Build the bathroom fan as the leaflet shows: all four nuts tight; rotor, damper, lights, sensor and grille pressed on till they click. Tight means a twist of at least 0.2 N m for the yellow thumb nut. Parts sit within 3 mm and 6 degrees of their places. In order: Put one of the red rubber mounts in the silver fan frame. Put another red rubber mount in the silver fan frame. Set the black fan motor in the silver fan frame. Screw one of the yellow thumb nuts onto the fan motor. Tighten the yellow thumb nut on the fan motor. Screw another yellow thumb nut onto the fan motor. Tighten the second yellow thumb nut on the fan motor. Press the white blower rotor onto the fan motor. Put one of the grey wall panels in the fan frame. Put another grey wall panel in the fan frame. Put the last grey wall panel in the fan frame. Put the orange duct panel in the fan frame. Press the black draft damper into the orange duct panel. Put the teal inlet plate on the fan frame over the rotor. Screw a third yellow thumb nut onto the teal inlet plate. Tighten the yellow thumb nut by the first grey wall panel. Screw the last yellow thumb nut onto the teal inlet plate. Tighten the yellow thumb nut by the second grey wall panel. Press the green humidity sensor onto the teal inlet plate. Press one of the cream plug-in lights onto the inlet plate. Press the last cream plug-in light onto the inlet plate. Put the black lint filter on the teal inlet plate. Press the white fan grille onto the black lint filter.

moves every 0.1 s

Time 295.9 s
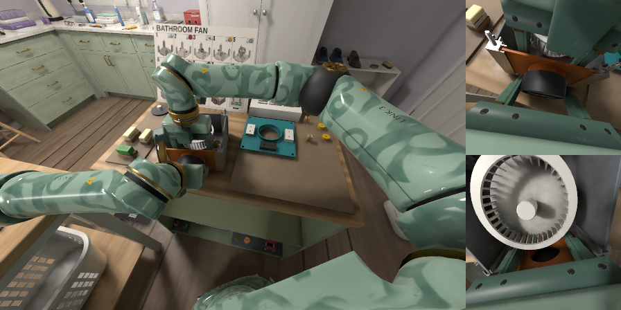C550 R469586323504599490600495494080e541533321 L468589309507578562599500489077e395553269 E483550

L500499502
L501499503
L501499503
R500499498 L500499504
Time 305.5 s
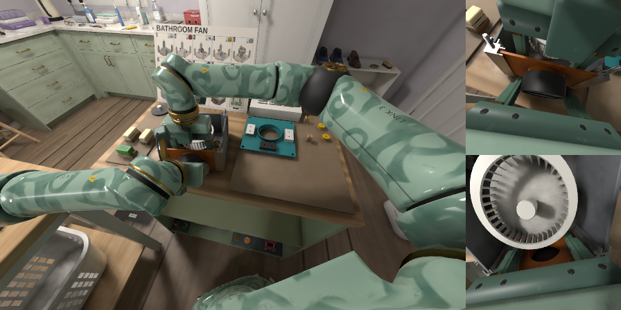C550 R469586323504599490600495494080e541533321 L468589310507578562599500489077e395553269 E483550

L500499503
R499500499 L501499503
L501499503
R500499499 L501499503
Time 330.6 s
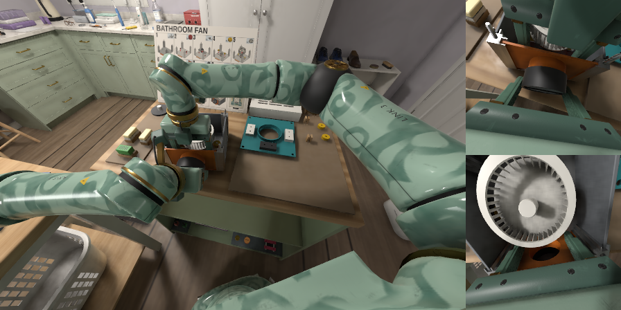C550 R469585323504600495600496494080e542532321 L468589306508581558599500487077e394552269 E483550

L501499502
L501500501
hold
L500499500
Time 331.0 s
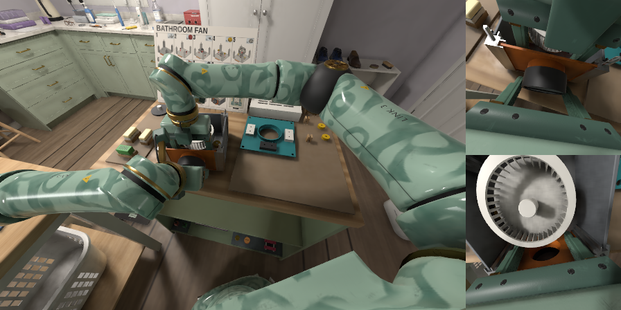C550 R469585323504600495600496494080e542532321 L468589307508581558599500487077e395552269 E483550

hold
hold
L501500501
L501500502
R501500499 L500499503
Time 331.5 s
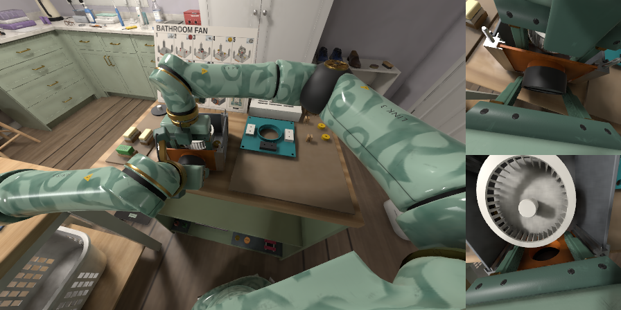C550 R469585323504600495600496494080e542532321 L468589307508581558599500487077e395552269 E483550

L500499504
L500499505
R500500499 L500499506
R500500498 L500499505
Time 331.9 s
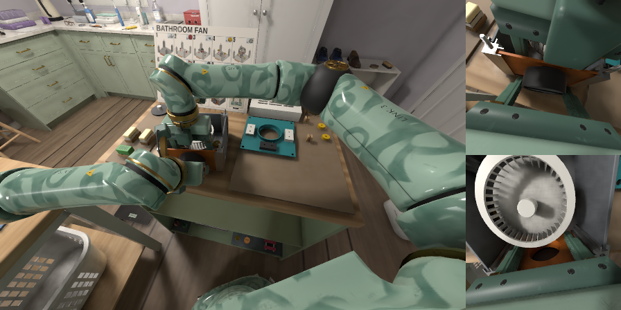C550 R469585323504600495600496494080e542532321 L468589310508581558599500487077e395552269 E483550

L501499503
R500499498 L501499502
L500500502
R500499498 L500500503
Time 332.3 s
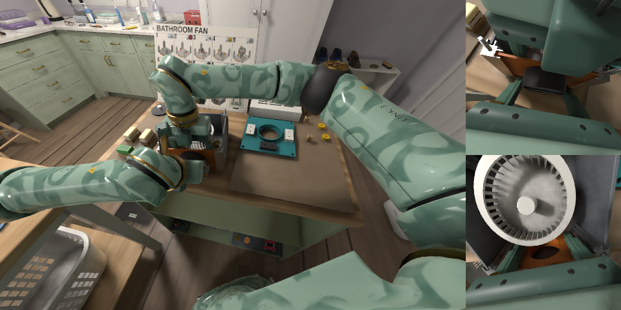C550 R469585323504600495600496494080e542532321 L468589310508581558599500487077e395552269 E483550

R500500497 L500500504
R500500496 L500500505
L500501506
R500500495 L500501507
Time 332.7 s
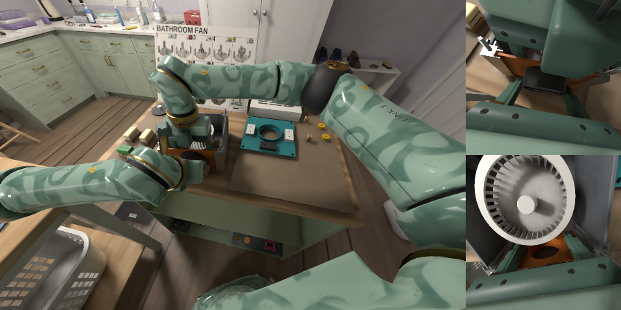C550 R469585323504600497600496494080e542532321 L468589311508581558599500487077e395552270 E483550

R500500494 L500501508
R500500493 L500501509
R500500492 L500501510
hold
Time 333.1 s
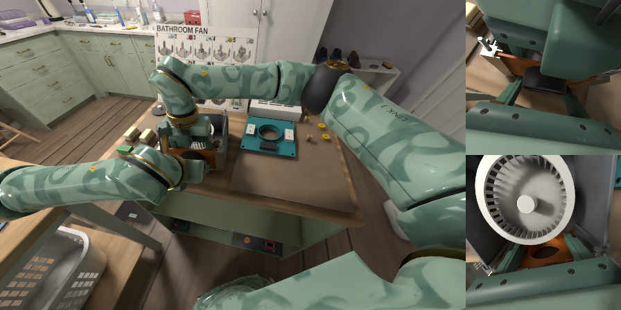C550 R469585323504600498600496494080e542532321 L468589311508582557599500487077e396552270 E483550

R499500491 L501501511
hold
hold
R499500493 L501501509
R500500494 L501501508
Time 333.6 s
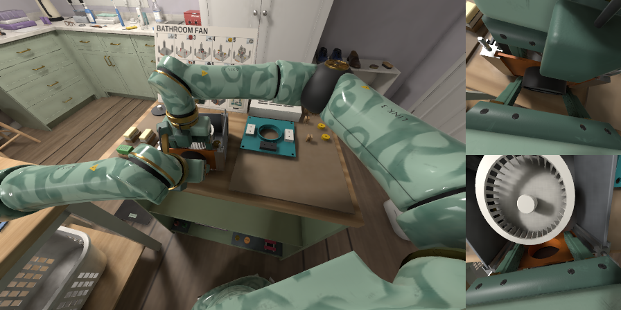C550 R469585323504600498600496494080e542532321 L468589311507582557599500487077e396552270 E483550

R500500496 L501501506
R500500498 L500500504
R500500500 L500500503
R501499502 L500500502
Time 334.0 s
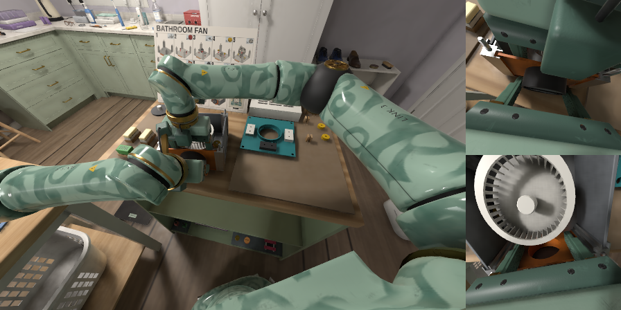C550 R469585323504600496600496494080e542532321 L468589310507582557599500487077e395552270 E483550

hold
hold
R500500501
hold
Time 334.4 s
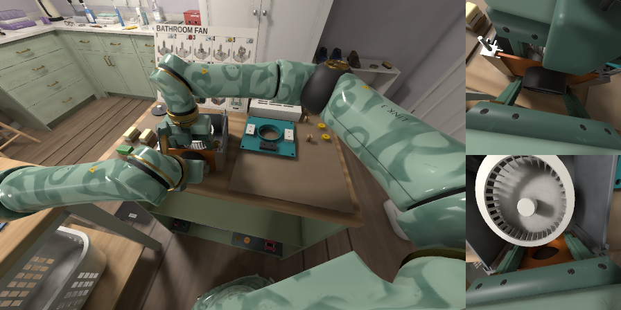C550 R469585323504600495600496494080e542532321 L468589310508581558599500487077e395552270 E483550

L500500502502501500509
hold
L500500501501500500509
hold
hold
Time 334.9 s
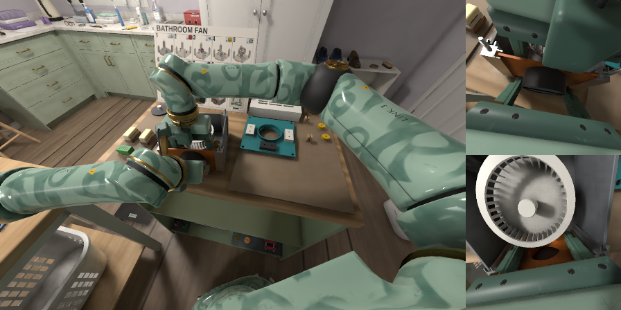C550 R469585323504600495600496494080e542532321 L468589311508581559599500487078e395553269 E483550

L500500500
L500500499
hold
L500500498
L500500497
L500500497499500500509
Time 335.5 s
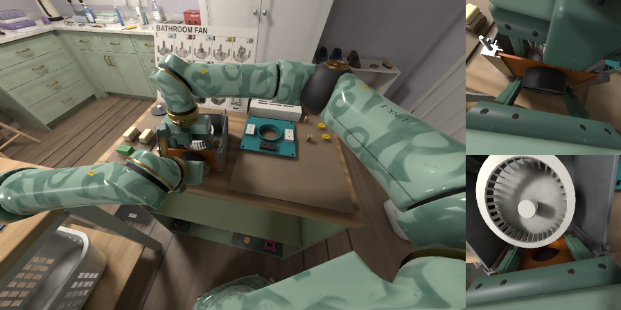C550 R469585323504600495600496494080e542532321 L468589310508580559599500487078e395553269 E483550

L500500496
hold
hold
hold
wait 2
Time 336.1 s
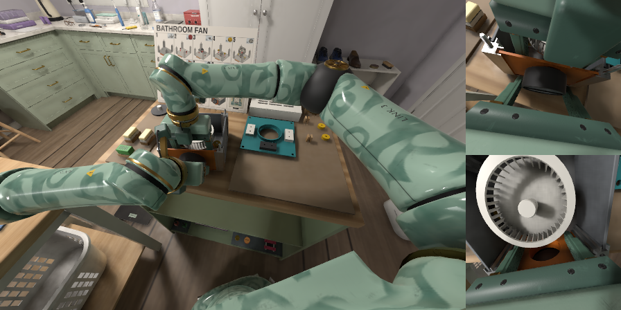C550 R469585323504600495600496494080e542532321 L468589309508581558599500487078e395553269 E483550

L501499499501500500490
hold
hold
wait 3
R500497499 L500499497
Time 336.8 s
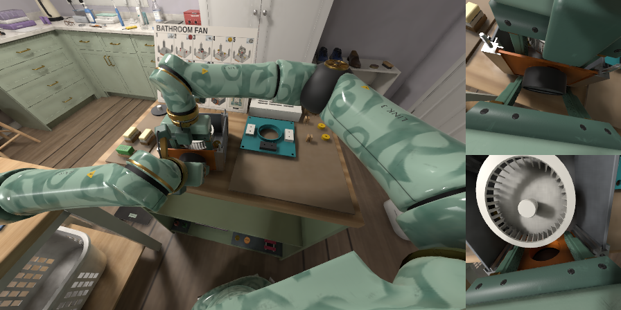C550 R469585323504600495600496494080e542532321 L468589309508581559599500487077e395553269 E483550

R500493499 L499499493
R500487499 L499500487
R501482499 L498499482
R501479500 L499497479
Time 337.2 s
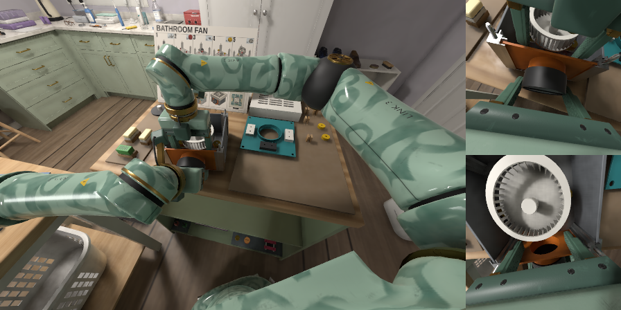C550 R469581323504600495600496494080e542529321 L468589306508580559599500487077e394552268 E483550

R500478500e499490499 L499493479
R499479500 L499487483
R499481498 L499482487
R499490493503500500500 L500481489
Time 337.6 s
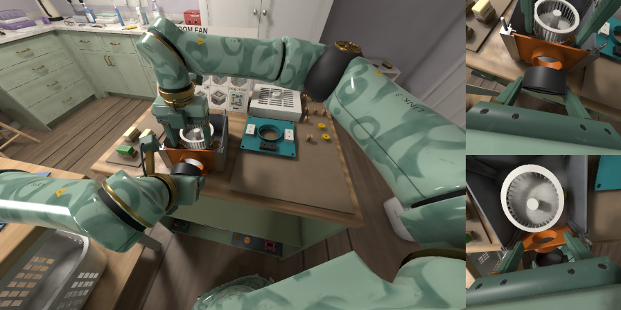C550 R469572323504600495600496494080e541524320 L467584297508580559599500487077e394548269 E483550

R499498488505500500500 L501487492499500500500
R499501491
R500500496
L500500500
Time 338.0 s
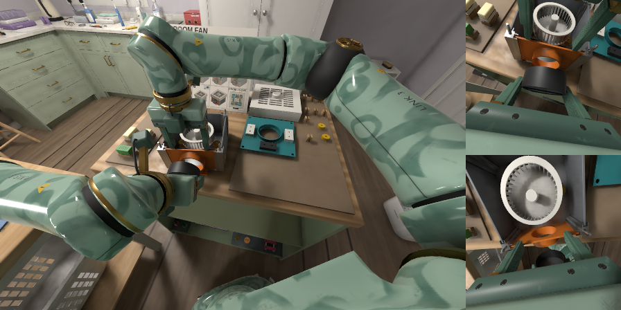C550 R468572320504600500600496494080e541524320 L467581295508581558599500487077e394544270 E483550

hold
hold
R500501499
R500502499
R500503499
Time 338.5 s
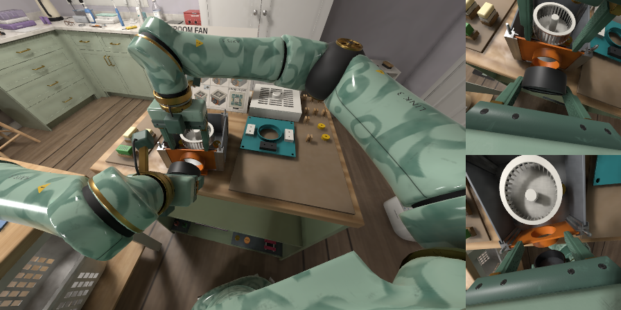C550 R469572320504600500600496494080e541524320 L467581295508581558599500487077e394544270 E483550

R500504499
R500504499
R500503499
R500504500
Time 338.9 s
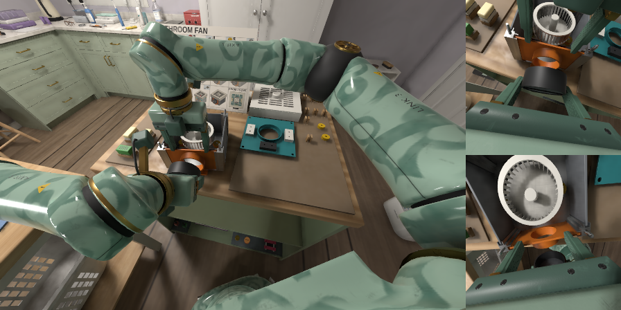C550 R469573320504600500600496494080e541525320 L467581295508581558599500487077e394544270 E483550

R500505500
R500506500
R500507500
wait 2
R500505500 L500502501
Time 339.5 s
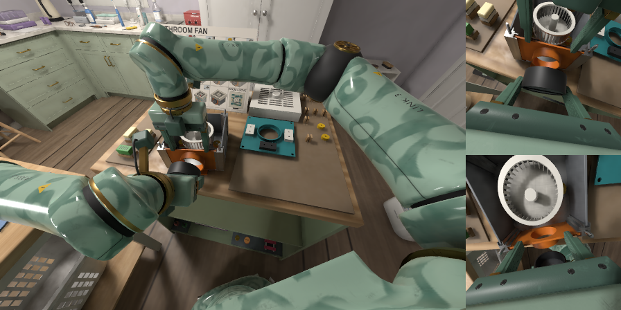C550 R468573320504600500600496494080e541525321 L467581295508581558599500487077e394544271 E483550

R500501500 L499506503
R500495500 L499509505
R500488499 L500511506
R501481499 L501512506
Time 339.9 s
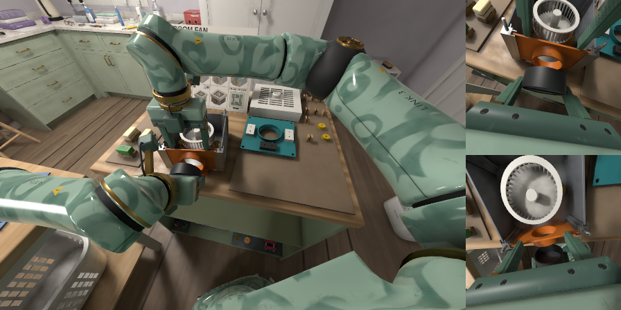C550 R469571320504600500600496494080e541523320 L467584297508581558599500487077e394547269 E483550

R501479499 L500512507
R501480499 L500509511
R500481499 L500505513
R501486499 L501501511
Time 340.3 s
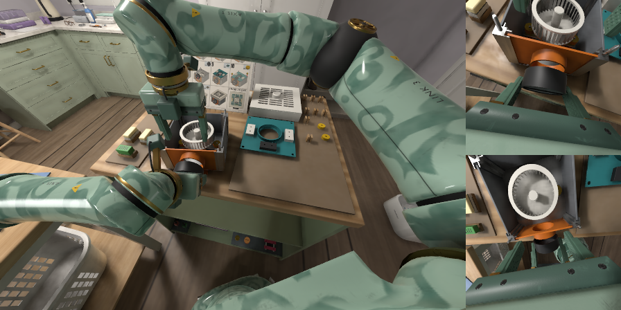C550 R469563319504600500600496494080e541518319 L467589302508581558599500487077e394552268 E483550

R501491499 L501499507
R500496500
R500498500
hold
hold
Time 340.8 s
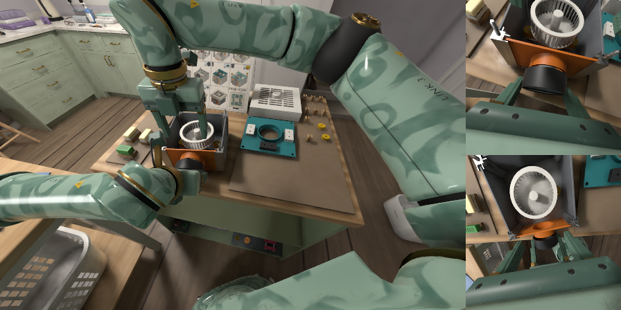C550 R469561320504600500600496494080e541516319 L467589304508581558599500487077e394552268 E483550

hold
L500500500
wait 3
L501500500
L502501501
L502500501
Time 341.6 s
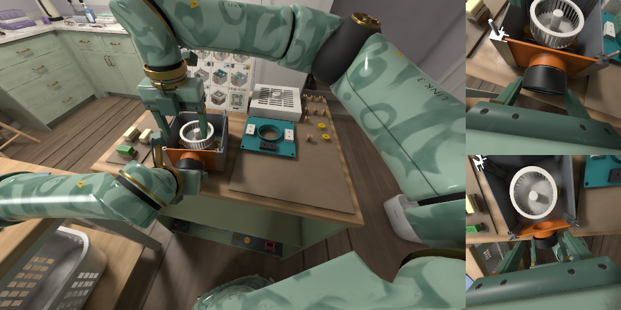C550 R469561320504600500600496494080e541516319 L468589304508581558599500487077e394552268 E483550

hold
L501499500
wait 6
L499500500
hold
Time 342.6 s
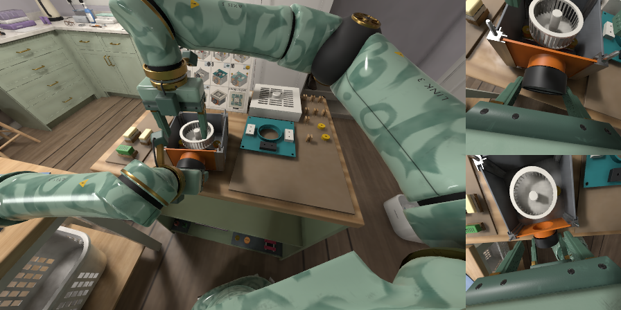C550 R469561320504600500600496494080e541516319 L468589304508581558599500487077e394552269 E483550

L500500501
L500500502
L501499502
L501499503
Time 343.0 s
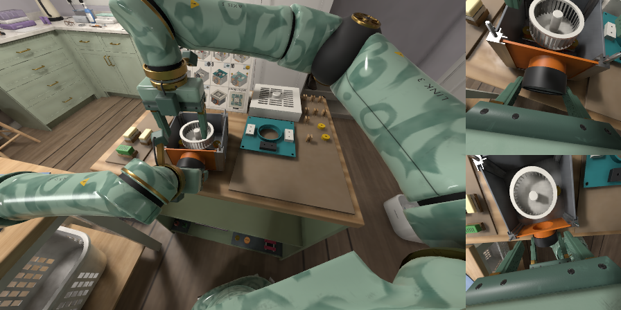C550 R469561320504600500600496494080e541516319 L468589305508581558599500487077e394553268 E483550

L501499503
L501499503
hold
hold
